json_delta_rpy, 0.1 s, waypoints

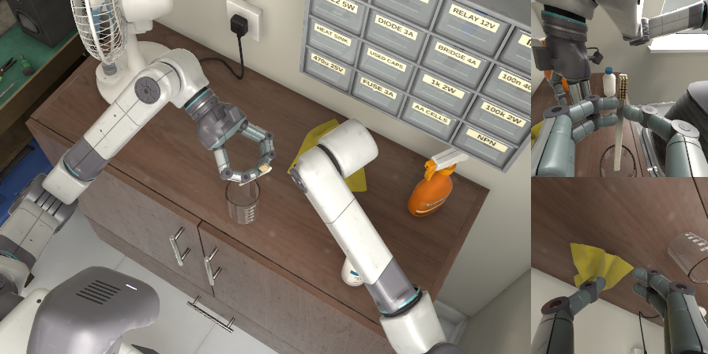R 656 -16 932, 23 25 -94, -73 68 0, 35, tips 0 -27 145, 12 25 147, -12 25 147. L 550 57 1023, -16 -88 -46, -99 17 1, 4, tips 0 13 130, 12 -9 130, -12 -9 130. Camera 118 -215 1950, 41 25 -88, 53 -85 1

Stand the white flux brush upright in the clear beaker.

{"right": {"position": {"x": 0.5, "y": 0.0, "z": -0.3}, "rotation": {"roll": 0.0, "pitch": -0.1, "yaw": 0.0}, "thumb": {"thumb_x": 0.0, "thumb_y": -0.2, "thumb_z": 0.0}, "index": {"index_x": 0.0, "index_y": 0.4, "index_z": 0.1}, "middle": {"middle_x": 0.0, "middle_y": 0.4, "middle_z": 0.1}}, "left": {"position": {"x": -0.2, "y": 3.3, "z": -32.5}, "rotation": {"roll": 0.1, "pitch": 0.1, "yaw": 0.1}, "grip": 0.00, "thumb": {"thumb_x": 0.0, "thumb_y": -1.7, "thumb_z": -1.3}, "index": {"index_x": 0.0, "index_y": 2.6, "index_z": -1.3}, "middle": {"middle_x": 0.0, "middle_y": 2.0, "middle_z": -1.3}}}
